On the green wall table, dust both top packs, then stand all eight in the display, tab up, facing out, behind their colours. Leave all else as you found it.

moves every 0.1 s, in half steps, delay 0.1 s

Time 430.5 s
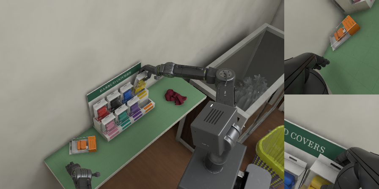C549 R509775522454589499437468571026t512517605i518555605m503555606r490556602l477558592e612730475 L429817385482598491547500412080t513520598i517403601m503401600r490401597l476404580e471756300

R506516494
R516510493
R521506493
R514508497499500496500
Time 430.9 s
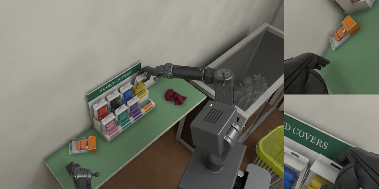C549 R509778522455589499436469570026t512517605i518555605m503555606r490556602l477558592e611730475 L429817385482598491547500412080t513520598i517403601m503401600r490401597l476404580e471756299

R499512501497500489500
R482522501495502483500
R470528501495502480500
R469532505493502481500
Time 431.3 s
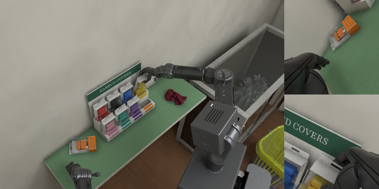C549 R510781522459591498435473571026t512517605i518555605m503555606r490556602l477558592e610731476 L429817385482598491547500412080t513520598i517403601m503401600r490401597l476404580e471756300

R473530506493500484500
R481524507495500489500
R490516504
R496508501
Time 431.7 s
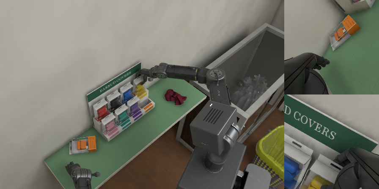C549 R505786523468594494433482572026t512517605i518555605m503555606r490556602l477558592e602732477 L429817385482598491547500412080t513520598i517403601m503401600r490401597l476404580e471756299

hold
hold
hold
R499498499t501519495i500491497m500494498r500498499 L500496500
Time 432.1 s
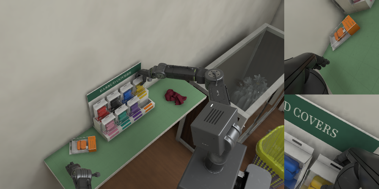C549 R505787524469595494433483572026t512517605i518555605m503555606r490556602l477558592e600732477 L429817385482598491547500412080t513520598i517403601m503401600r490401597l476404580e471756300

Rt500507499i500497499m500498499r500499500 L500494500500498500500
R497496500t500499500i500501500m500501500r500501500l500501500
R497492500t500499500i500502500m500502500r500502500l500502500
R499466499t500499500i500502500m500503500r500503500l500503500
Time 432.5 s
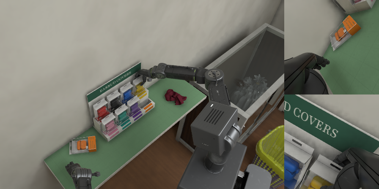C549 R505787524469595494433482572029t512514605i518556605m503554606r490556602l477558592e600732477 L429817385482598491547500412080t513520598i517403601m503401600r490401597l476404580e471756300

R502436493t500501500m500503500r500502500l500501500
R498410474503496494500t500498499i500504500m500507500r500504500l500504500 L500500497
R490404449504490490500t500499499i500504500m500511499e508468500 Le499500501
R479426417505488487500t500495500i500509500m501515499r500508500l500507500e501474501
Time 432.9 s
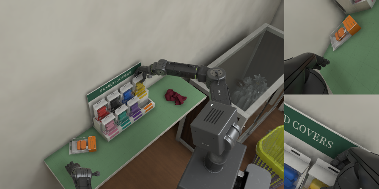C549 R504778522470595494432483572033t512513604i518559605m503558606r490560602l477562592e602730477 L429817386482598490547500412080t513520598i517403601m503401600r490401597l476404580e471756300

R468454392502486487500t501500500i500504500m500505499r500504500l500504500e490482501
R459482376499484490500t501496500i500508500m500506500r500508500l499508500e477492502
R453496370496484490500t500499500i500504500m500501500r500504500l500504500e466492502
R452504369495484491500t500495500i500507500m500505500r500507500l500505500
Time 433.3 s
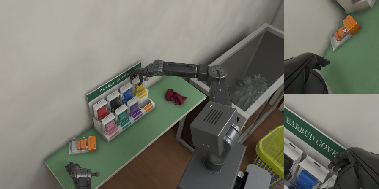C549 R499771505477597493426487566045t513510604i518566605m503568605r489567602l477569592e601727477 L429817385482598490547500412080t513520598i517403601m503401600r490401597l476404580e471756299

R452506369493486493500t500499500i500503500m500501500r500503500l500502500
R449504369489484494500t500497500i500505500m500504500r500505500l500504500
R448504370487484495500l500503500
R448500370485482495500e434496497
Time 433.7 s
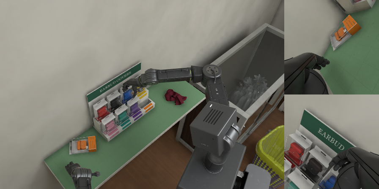C549 R490772484481597487420493560053t513507604i518572605m503572605r489572602l477574592e595726478 L429817385482598490547500412080t513520598i517403601m503401600r490401597l476404580e471756299

R446498371482482495500e425494494
R448494376480480497500e429492493
R449494383477480497500
R457492397479480498500
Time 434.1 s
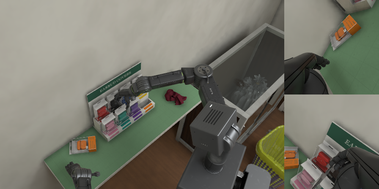C549 R481772463486596476414500552056t512505604i518573605m503573605r489574602l477575592e584726477 L429817385482598490547500412080t513520598i517403601m503401600r490401597l476404580e471756299

R467492416480484497500
R479494446486488500500
R491496473
R499498490
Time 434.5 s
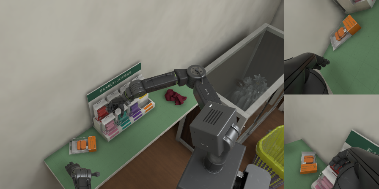C549 R476771450490593465410506544056t512505604i518573605m503573605r489574602l477575592e575726476 L429817385482598491547500412080t513520598i517403601m503401600r490401597l476404580e471756299

hold
hold
hold
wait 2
R503500500
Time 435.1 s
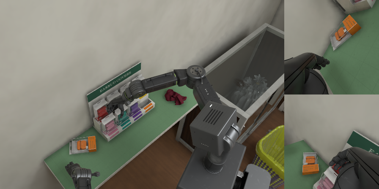C549 R475771450490593464410506543056t512505604i518573605m503573605r489574602l477575592e575726476 L429817385482598490547500412080t513520598i517403601m503401600r490401597l476404580e471756299

hold
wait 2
B500500499
B502501490
B505502474
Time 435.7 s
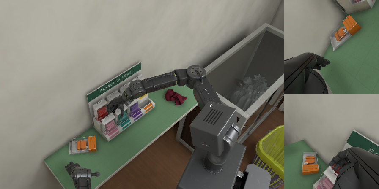C549 R476771450489593465410506543056t513505604i518573605m503573605r489574602l477575592e575726476 L429817386482598491547500412080t513520598i517403601m503401600r490401597l476404580e471756299

B509503457
B511503443
B513504436
B513504435
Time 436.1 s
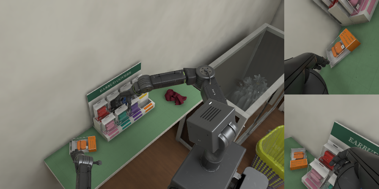C549 R487771464485593466417506555056t512505604i518573605m503573605r489574602l477575592e586726476 L431817407481598493535500406080t513520598i517403601m503401600r490401597l476404580e463756313

B511504441
B509503452
B506502469
R502496496 B503501487
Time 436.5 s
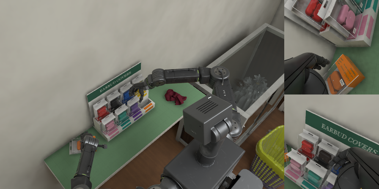C549 R502771479479593469426506567056t512505604i518573605m503573605r489574602l477575592e604726475 L438817431480598496520500402080t513520598i517403601m503401600r490401597l476404580e454756335

hold
hold
hold
hold
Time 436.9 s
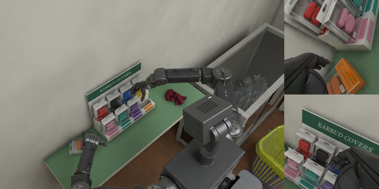C549 R503771480479593469427506568056t512505604i518573605m503573605r489574602l477575592e606726475 L439817432480598496518500402080t513520598i517403601m503401600r490401597l476404580e453756338

hold
L484532512
L468562525500502500500
L461576529
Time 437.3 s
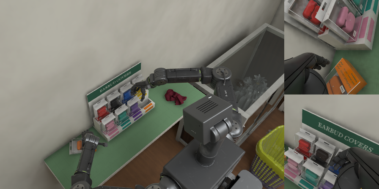C549 R503771480479593469427506568056t512505604i518573605m503573605r489574602l477575592e606726475 L438819434480598496519500402080t513520598i517403601m503401600r490401597l476404580e453757339

L465568528
L474550519
L483536514t500498502i500506503m500503502r500504502l500502502
L490522507t500495503i500512505m500505503r500506503l500505503
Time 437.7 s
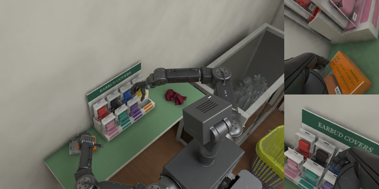C549 R503771480479593469427506568056t512505604i518573605m503573605r489574602l477575592e606726475 L432830438481598496518499402080t513520598i517403601m503401600r490401597l476404580e457761347

L496512501i500507503m500505503r500506503l500504503
L500506500t500496502m500505503r500505503l500504503
Lm500505503r500504502l500505503
Lm500505502r500504502l500504503
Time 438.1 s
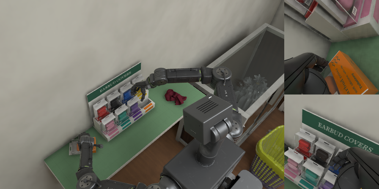C549 R503771480479593469427506568056t512505604i518573605m503573605r489574602l477575592e606726475 L431832439480598496518500402080t512517600i517411604m503407604r490408601l476409583e459762350

Lm500506501r500505501l500504503
Lt501497501m500506500
Lm500505500r500505500l500503502
Lm500505500r500505500
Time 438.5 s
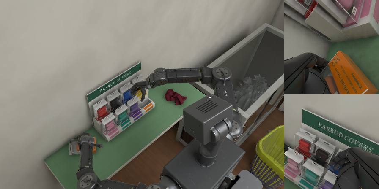C549 R503771480479593469427506568056t512505604i518573605m503573605r489574602l477575592e606726475 L431832439480598496518500402080t512517600i517411604m504414605r490413602l477414587e459762350

Lm500505500r500505500l500503502
Lm500505500r500505500l500503502
Lt500497501i501501500m499500500r500503500l500503502
Lt500492502i500503501m500501500r500501500
Lt500487504i500505502m500502501r500501500
Li500506502r500502500
Lm500504500
R501500499 Lt501483504i500509503m500506500r500504501
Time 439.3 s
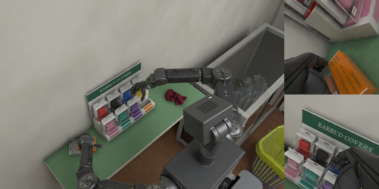C549 R503771480479593469427506568056t512505604i518573605m503573605r489574602l477575592e606726475 L431832439480598496518500402080t512514602i517411604m503417606r490417602l477418589e459762350

R501504499 L501500499t501477504i500512503m500508500r500505501
R501506499501502499500 L503498500
L503496500i500513503m500509500
L501486499t500480503m500510500
L501470499
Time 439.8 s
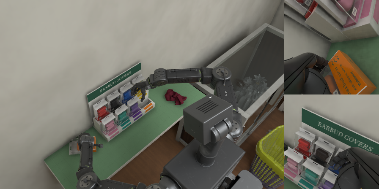C549 R503772480479593470428506569056t512505604i518573605m503573605r489574602l477575592e605726475 L431832439480598496517499402080t513511603i517411604m503416605r489416602l477418589e459762350

L507452493503506506500t497481503m500511500
R503498497 L522436485508514517500
L543428473509520527500t495481503
L569424462513524534500
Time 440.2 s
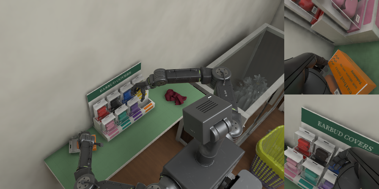C549 R503772480480593470428506569056t512505604i518573605m503573605r489574602l477575592e606726475 L432826439477597498515501401080t515512603i517412604m503415605r489415602l477418589e456760346

L593424458512526538500e483492425
L611426457513528540500e490496435
L622432466512528541500t496481502m501511500
L629442476510528540500
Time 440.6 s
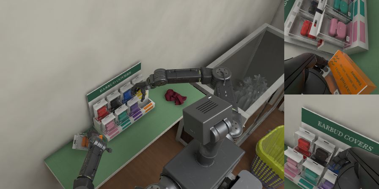C549 R503772480480593470428506569056t512505604i518573605m503573605r489574602l477575592e606726475 L444813433458590509499510401080t513512603i517412604m503416605r489415602l477418589e453759333

L630452492509526541500
L629460507509526541500
L623468524510526543500
L615476539510526543500t495484502i500514504m500513500r501508501e527534569
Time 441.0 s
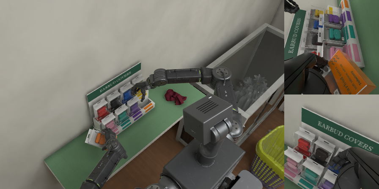C549 R503772480480593470428506569056t512505604i518573605m503573605r489574602l477575592e606726475 L465804431440577523481514403080t513510603i517411604m504415605r489415602l477418589e455762331

L606486553510526543500e534532581
L600492567508524543500e539528593
L592498578508524543500e547526596
L584502588508524543500m501511500e552520597
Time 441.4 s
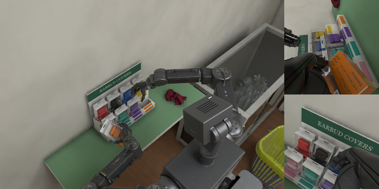C549 R503772480480593470428506569056t512505604i518573605m503573605r489574602l477575592e605726475 L482801440428559536464513408080t512512603i517410604m503415605r490415602l477418589e460767343

L577504592509526544500e553514593
L571506592509526544500e556508590
L566506589509524544500e556502585
L560504583509524544500t498483502m500511500
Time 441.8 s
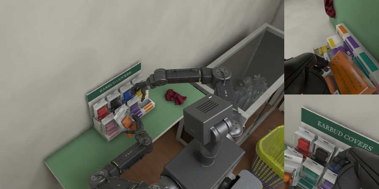C549 R504772480480593470428506569056t512505604i518573605m503573605r489574602l477575592e605726475 L495801455421538549449506414080t511512602i518411604m504416605r490415602l477418589e469771359

L558502575508524543500
L555498561506524544500
L544496541505518537500
L528496520
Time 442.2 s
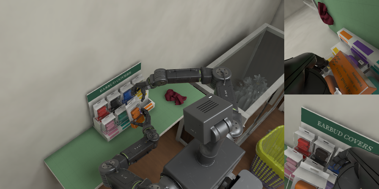C549 R504772480480593470428506569056t512505604i518573605m503573605r489574602l477575592e605726475 L505801469422516560439495421080t512511603i518411604m504416605r490415602l477418589e478770370

L511496506501506510500
hold
Lt498485502
hold
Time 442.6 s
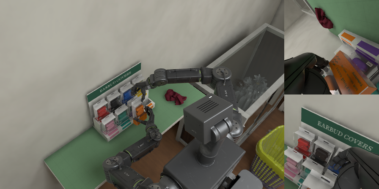C549 R504772480480593470428506569056t512505604i518573605m503573605r489574602l477575592e605726475 L509800472424507564436490424080t512511603i518411604m504415605r490415602l477418589e480770373

R502504496
R503524492500502503500
R506546486500504506500
R506554483500506506500
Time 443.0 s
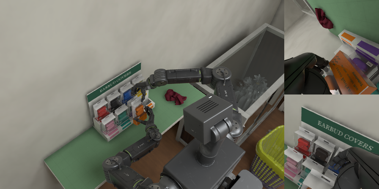C549 R504773480479593470428506569056t512505604i518573605m503573605r489574602l477575592e606727475 L509800472424507564435490424080t513512603i518411604m504416605r490415602l477418589e480770373

R507550482t500504500i500498500m500497500r500497500l500498500
R507538485501504504500t500506500i500495500m500495500r500495500l500495500
R507526487t500506500r500495500
R506516489t500505500i500495500m500495500r500495500l499496500
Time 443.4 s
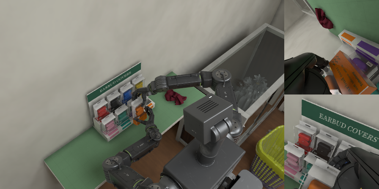C549 R505781478476593471430504571051t513508604i518572605m503571605r489572602l477573592e607731474 L509800472424507564435490424080t513512603i518411604m504416605r490415602l477418589e480770373

Rt500504500i500495500m500495500r500495500l499495500
Rt500504500i500495500m500495500r500495500l500495500
Rt500504500i500495500m500495500r500495500l500495500
Rt500504500i500495500m500495500r500495500l500495500
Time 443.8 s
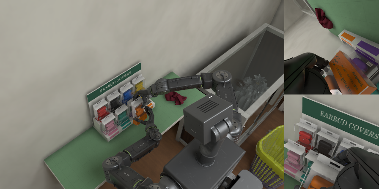C549 R505783477475592471430503571039t513513604i518565605m503565605r489566602l477566592e608732474 L509800472424507564435490424080t513512603i518411604m504416605r490415602l477418589e480770373

Rt500504500i500495500m500495500r500495500l500495500
R500498497t500504500i500495500m500495500r500495500l500495500
Rt500504500i500495500m500495500r500495500l500495500
Rt500499500i500494500m501500500r500495500l500501500
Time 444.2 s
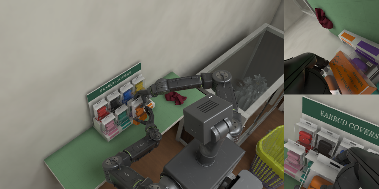C549 R505783477475592471430503571030t513517604i518560605m503560605r489560602l477561592e608732474 L509800472424507564435490424080t513512603i518411604m504416605r490415602l477418589e480770373

Rt500504500i500498500m500499500r500499500l501500500 Li499516504r500508502
Rt501514497i499495498m500498499r500498499l500499500 L500498497t499493502i499508503m500506501r500504501
Rt502523494i499492497m500495498r500497499l500499500 L503498494t499500500i500499500m500500501r501500500
Rt502524493i499489497m500494498 L504498493t500501500m500499500r500499500l500499500
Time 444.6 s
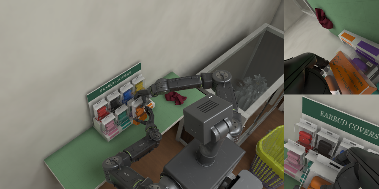C549 R505783477475592471430503571028t513517605i518558605m503558605r489558602l477560592e608732474 L509800472424507564435490425080t513513602i518411604m504416605r490416602l477418589e480770373

Ri500487497m500493498l500499500 L504498493i500498499m500498500r500497500l500498499
R503498497 L513496485t501500500i500496498m500497499r500497500l500498499
Rt500522493l500499500 L532494470t501501500m500496500r500497500l500497499e503504500
R511490509504502504500l500499500 L546492453502500493500t500505498i500488493m500491497r500491497l499490494e503512492
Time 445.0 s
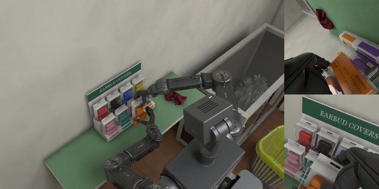C549 R505783477475592471430503571026t514519604i518558606m503557605r489558602l477560592e608732474 L510800471424507564435490424080t513514602i518411604m504413605r490413602l477418589e480770373

R526476527510502510500 L551490440505498482500t500509495i500486492m500487494r500489495l500487491e500518483
R544458552518504519500 L534486434508496470500t499502498i500492495m500495497r500494497l500494496
R561440569523506525500 L506484431508494462500t500503497i500490493m500493496r500493496l500494495
R570430579526506525500 L475480430508492456500t500496501i500497497m500501500r500499500l500499499
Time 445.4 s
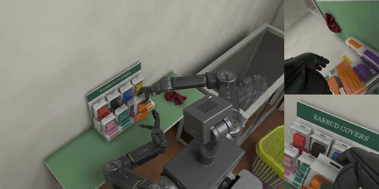C549 R510779483468592477431494572026t514519604i518558606m503557605r489558602l477559592e613732473 L517799461424514564435499424080t513521598i517402600m504403601r490404598l476407582e480773370

R569422584528506523500 L449478430508490454500t500503498i500493494m500495497r500494496l500494495
R564424591526508522500 L431474431508488454500t500499500i500500498m500501500r500501501l500500501e442498419
R556432599525510520500 L422474430507486452500t500502498i501495495m500498498r500498498l500498498e441490415
R540474591522508517500t499522493i499487496l500499500 L417472430507484452500t500499500i501500499m500501501r500501501l500501501e443486411
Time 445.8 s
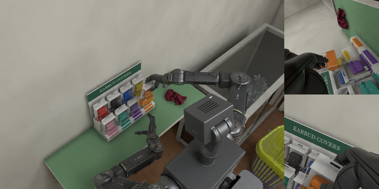C549 R521767498456589493436474573026t514519604i518558606m503557605r489558602l477559592e628730469 L509796450427531561442518421080t513520598i517399598m504401599r490400597l476403579e472775359

R521536566518506513500 L415472432508484454500i500502501e447482407
R506590536 L414470433508482454500i500505503
R495616513506504503500e480542505 L415470434507482455500
R493616501e477544505 L419470436504482455500
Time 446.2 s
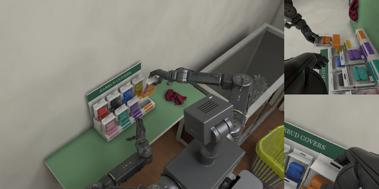C549 R524773510449586502441463572026t513519604i517557605m503557605r489557602l477559592e631732468 L496792439433549556456535417080t513520598i518401598m504401600r490400597l476404579e463772344

R493600496 L424470437504480455500
R497572494 L428468439504480455500
R499542496 L433470442504478455500
L438472443502478456500
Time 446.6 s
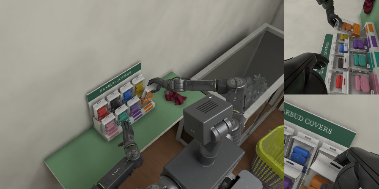C549 R523789510449586503441463572026t513519604i517557605m503557605r489557602l477559592e628739469 L483788429442564550476545414080t513520598i518402599m504401600r490400597l476404579e457767329

L440474446501478458500e483458436
L443474449501476458500e483454442
Rt499522493l500499500 L447474451501476458500
L450474454500476456500
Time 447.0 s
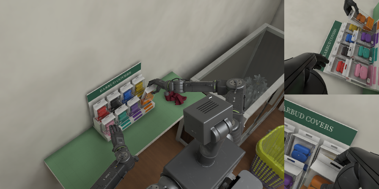C549 R523790510449586503442463572026t513519604i517557605m503557605r489557602l477559592e627740468 L474784421454577544499549413080t513520598i518402599m504401600r490400597l476404579e454760317

L453476456500476456500
L454478458498476458500
L457480458498476458500
L460480461497476459500
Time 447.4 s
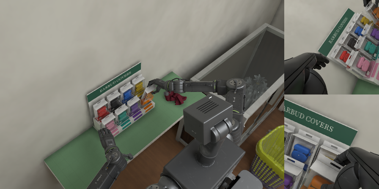C549 R523790510449586503442463572026t512519604i517557605m503557605r489557602l477559592e627740469 L466780414469587538523545414080t513520598i518402599m504401600r490400597l476404579e453753309

L463482464497474459500
L465482467497474459500
L468484467495474457500
L470486468495474457500
